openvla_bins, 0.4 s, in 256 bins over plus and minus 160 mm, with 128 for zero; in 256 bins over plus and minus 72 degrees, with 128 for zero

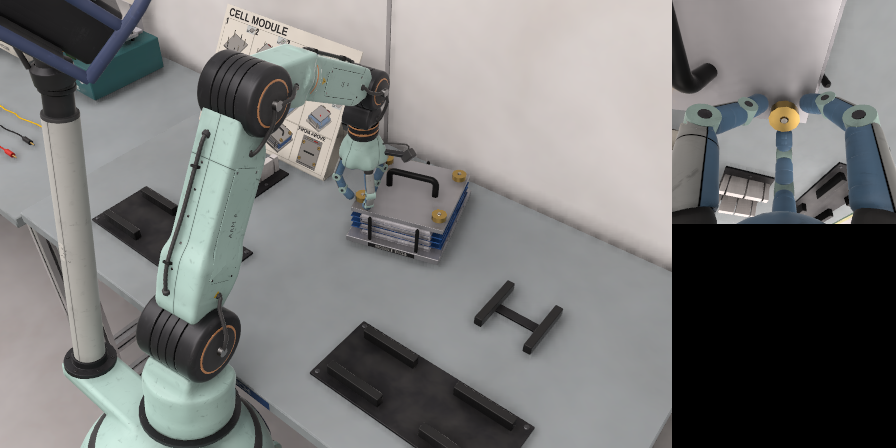R 55 -59 1420, 2 75 66, -72 47 -51, 35, tips 0 -26 146, 22 13 147, -22 13 147. Base. Camera 991, -2 -75 -66

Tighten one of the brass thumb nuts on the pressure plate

128 128 128 128 128 128 20 128 134 128 122 125 128 133 125 128 128 128 128
